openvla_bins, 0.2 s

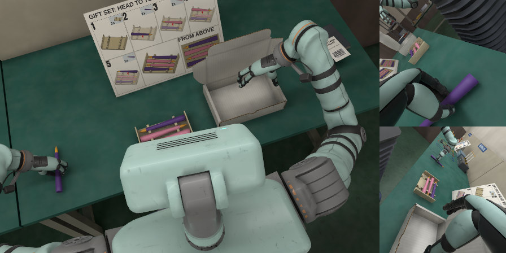R 196 -122 1006, 5 43 90, -100 0 6, 81, tips 13 -10 103, 18 89 104, 3 89 105. L -418 148 1120, 5 43 90, -96 26 -7, 11, tips 12 -25 104, 18 -49 106, 4 -50 105. Base. Camera 1065, -5 -43 -90

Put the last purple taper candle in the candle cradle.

128 128 128 128 128 128 255 128 128 128 128 128 128 128 128 128 130 121 115 129 129 131 0 128 128 128 128 128 128 128 128 128 128 128 128
